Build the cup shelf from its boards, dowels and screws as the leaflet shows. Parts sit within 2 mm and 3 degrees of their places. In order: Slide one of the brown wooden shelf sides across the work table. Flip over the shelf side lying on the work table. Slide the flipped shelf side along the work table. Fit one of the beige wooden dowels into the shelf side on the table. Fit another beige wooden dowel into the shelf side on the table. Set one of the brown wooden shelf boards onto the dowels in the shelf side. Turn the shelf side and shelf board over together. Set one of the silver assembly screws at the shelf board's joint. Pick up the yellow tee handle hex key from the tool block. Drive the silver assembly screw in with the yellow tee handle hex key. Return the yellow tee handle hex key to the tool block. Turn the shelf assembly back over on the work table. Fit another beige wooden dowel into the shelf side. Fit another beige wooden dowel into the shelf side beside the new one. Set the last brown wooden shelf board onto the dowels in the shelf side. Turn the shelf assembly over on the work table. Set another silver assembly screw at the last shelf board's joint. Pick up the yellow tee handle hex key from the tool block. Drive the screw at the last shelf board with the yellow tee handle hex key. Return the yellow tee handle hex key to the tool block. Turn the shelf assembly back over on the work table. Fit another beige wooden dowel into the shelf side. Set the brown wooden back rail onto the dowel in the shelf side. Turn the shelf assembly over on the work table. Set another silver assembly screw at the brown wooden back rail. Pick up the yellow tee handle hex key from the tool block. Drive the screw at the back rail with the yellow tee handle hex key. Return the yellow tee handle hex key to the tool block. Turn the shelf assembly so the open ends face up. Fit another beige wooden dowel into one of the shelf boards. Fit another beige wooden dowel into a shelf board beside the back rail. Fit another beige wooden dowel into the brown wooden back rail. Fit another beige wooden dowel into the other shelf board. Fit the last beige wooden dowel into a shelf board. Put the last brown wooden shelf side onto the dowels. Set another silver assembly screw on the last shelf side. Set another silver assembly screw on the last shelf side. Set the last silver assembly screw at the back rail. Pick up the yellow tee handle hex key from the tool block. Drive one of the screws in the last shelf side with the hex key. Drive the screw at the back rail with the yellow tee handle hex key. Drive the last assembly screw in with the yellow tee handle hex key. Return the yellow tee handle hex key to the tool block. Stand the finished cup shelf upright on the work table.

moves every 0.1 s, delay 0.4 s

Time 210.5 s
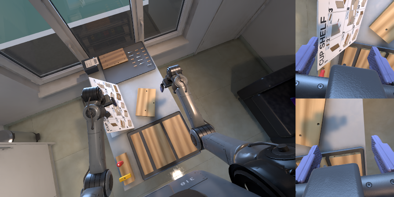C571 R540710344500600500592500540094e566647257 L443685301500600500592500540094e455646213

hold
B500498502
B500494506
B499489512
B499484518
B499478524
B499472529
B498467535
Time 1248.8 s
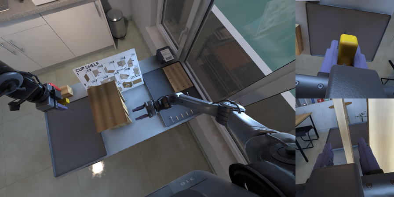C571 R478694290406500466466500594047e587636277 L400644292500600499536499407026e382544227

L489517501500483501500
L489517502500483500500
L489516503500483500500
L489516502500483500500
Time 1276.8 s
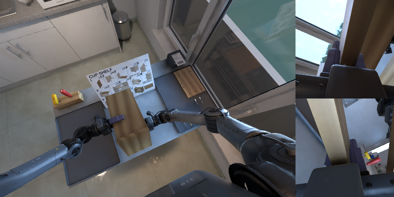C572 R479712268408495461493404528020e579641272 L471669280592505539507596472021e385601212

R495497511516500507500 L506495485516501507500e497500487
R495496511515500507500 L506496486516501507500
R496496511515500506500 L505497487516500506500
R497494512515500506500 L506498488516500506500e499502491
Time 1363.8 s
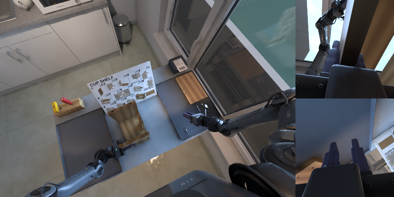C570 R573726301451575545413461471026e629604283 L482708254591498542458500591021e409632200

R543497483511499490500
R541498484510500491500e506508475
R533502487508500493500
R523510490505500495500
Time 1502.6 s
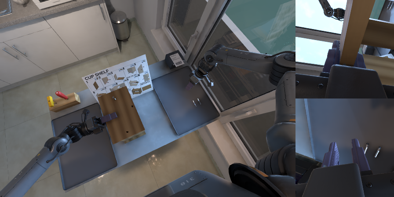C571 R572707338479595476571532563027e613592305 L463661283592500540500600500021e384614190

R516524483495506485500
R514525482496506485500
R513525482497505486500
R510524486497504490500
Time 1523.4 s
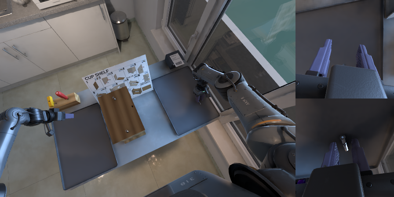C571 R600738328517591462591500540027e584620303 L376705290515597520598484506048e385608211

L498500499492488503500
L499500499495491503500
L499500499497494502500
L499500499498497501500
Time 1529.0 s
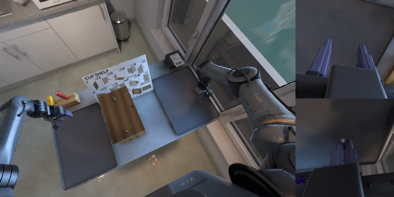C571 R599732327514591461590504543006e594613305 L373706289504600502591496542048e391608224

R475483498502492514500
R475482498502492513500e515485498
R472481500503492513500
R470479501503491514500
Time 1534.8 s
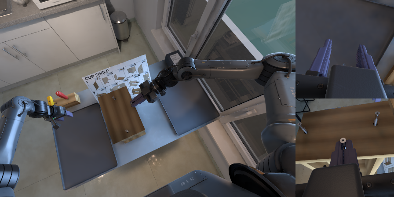C571 R482653294422546457452499588006e607596307 L373706289504600502591496542048e391609224

R500502500
R500502500
R500502500
hold
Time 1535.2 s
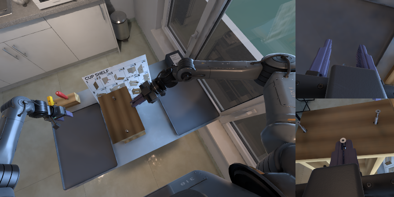C571 R483655294422546457452499587006e607597307 L373706289504600502591496542048e391609224

hold
hold
R500500500500500500532
hold
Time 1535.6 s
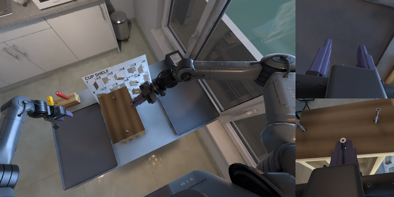C571 R483655294422546457452499588006e607597307 L373706289504600502591496542048e391609224

hold
hold
hold
hold
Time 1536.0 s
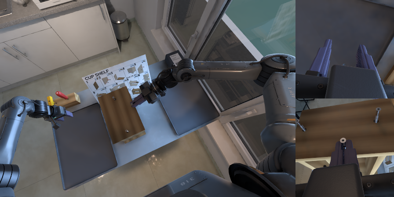C571 R483656294422546457452499588006e607597307 L373706289504600502591496542048e391609224

hold
hold
hold
hold
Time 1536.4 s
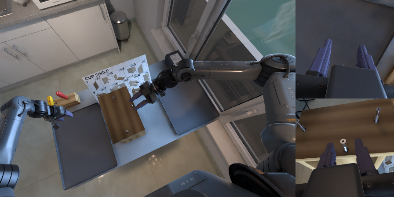C571 R483656294422546457452499588038e607597307 L373706289504600502591496542048e391609224

hold
R501500501
R503498502
R506495504
R512491507
R519487510
R525487511500501501509
R530490507498502503500
R534494504497503505500
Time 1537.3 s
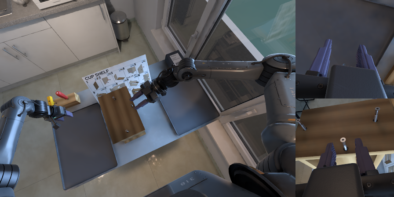C571 R484655295422546457452499588038e608597306 L373706289504600502591496542048e391609224

R536497501497504506500
R531499500497504506500
R521500499497503505500
R512500500498502503500
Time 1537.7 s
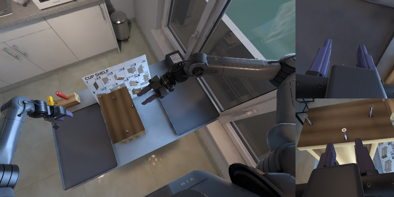C571 R495649299420544458453499588038e618592302 L373706289504600502591496542048e391609224

hold
hold
hold
R500498500e499495502 L500498500
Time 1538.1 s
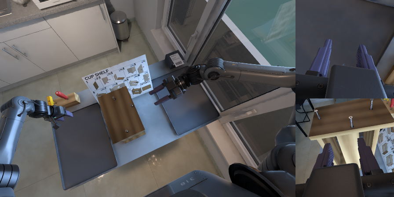C571 R508648300415535461459500591047e629589293 L373706289504600502591496542048e391609224

R500493500e500490502 L500493500e500493500
R500489500e500488500 L500488500e500489500
R500491500 L500490500
R500496500
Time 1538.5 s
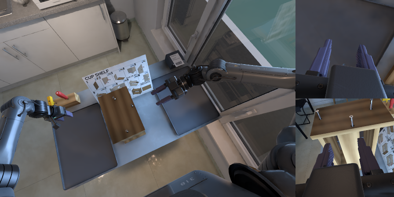C571 R509648300414534462459500591047e630589292 L373706289504600502591496542048e391609224

hold
hold
hold
B501501500
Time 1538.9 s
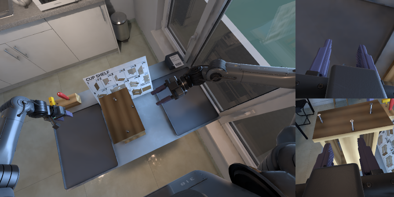C570 R510640300414534462460500591047e631579292 L374697290504600502591496541048e392600224

B509505500
B520512500
B532520500
B542525500
B547528500
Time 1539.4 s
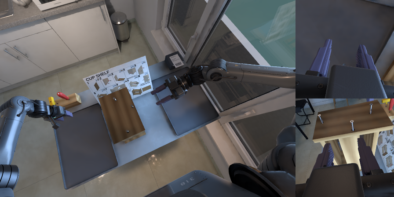C570 R510639300414534462460500591047e631579292 L374697290504600502591496541048e392600224

B549530499
B547529499
B542525500
B533520500
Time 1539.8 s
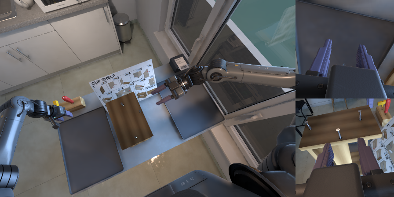C571 R507644300414534462460500591047e628584292 L371701290503600502591496541048e388604224

L502501499 B522514500
B509506500
hold
hold
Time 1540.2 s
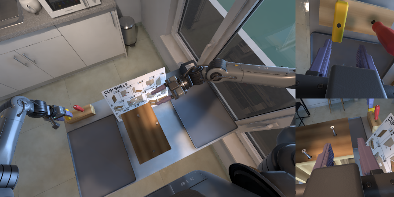C571 R504641301414534462459500591047e626581293 L368698290503600502591496542048e387601224

hold
hold
hold
hold
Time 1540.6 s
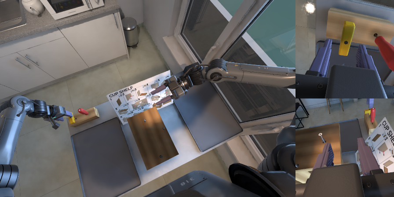C571 R507643297414534462459500591047e629583290 L372700287504600502591496542048e389603221

L500504501501500501500
L500509501501500502500
L500514501501500502500
L500518503502500503500
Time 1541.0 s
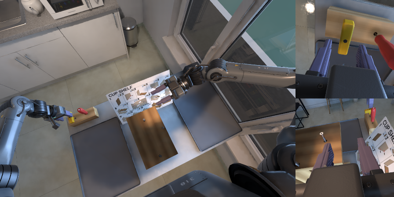C571 R511642298414534463461500592047e632582289 L375700290504600502591496540048e391603224

L500519502
L501519501
L500517501
L500516501
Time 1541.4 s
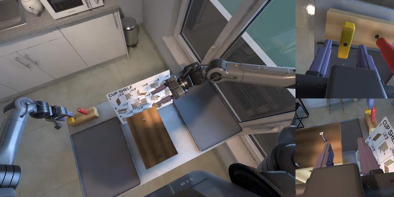C571 R511642298414534463461500592047e632582289 L375703290501600503592497540048e392604224

L500516501
L500514501500500500460
L500509501501500500460
L499504500500500501460
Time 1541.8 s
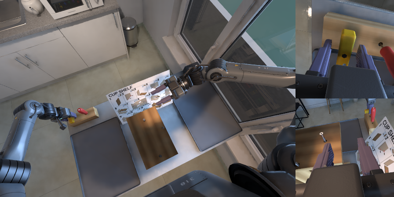C571 R511642298414534463461500592047e632582289 L375712291500600504592498540048e396608227

L499502500
L501500501500500500464
L500500500
hold
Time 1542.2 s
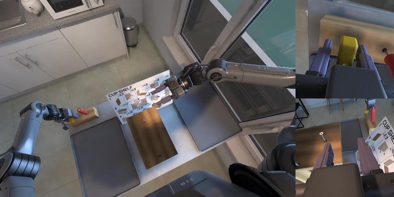C571 R511642298414534463461500592047e632582289 L375718291500600505592498540048e401610231

hold
hold
hold
L500499500
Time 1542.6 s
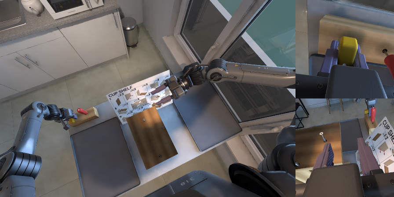C571 R511642298414534463461500592047e632582289 L375718291499600505592499540026e401610231

L500496500499500500500
L499492500497500499500
L500487501497500499500
L500479501498500500500
L500473499
L500469500
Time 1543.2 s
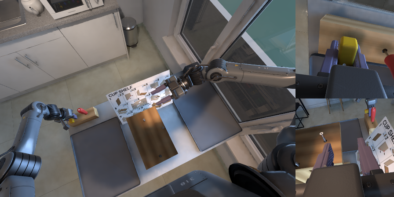C571 R511642298414534463461500592047e632582289 L375717291499600504592499540026e401610231

L501467500
L501467499
L502466498499501500500
L504461497499502499500e486483490
